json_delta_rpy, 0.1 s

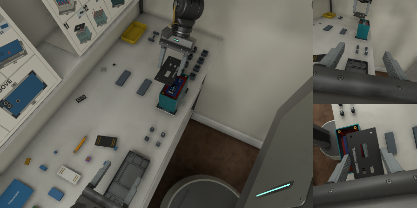R 469 -247 988, -7 49 -87, 99 13 0, 65. L 381 135 983, 12 -98 -14, -99 -12 0, 84. Base. Camera 239 205 1585, 27 -43 -86, -83 -56 2

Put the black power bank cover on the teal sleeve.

{"right": {"position": {"x": -8.5, "y": 6.7, "z": -2.9}, "grip": 0.50}}
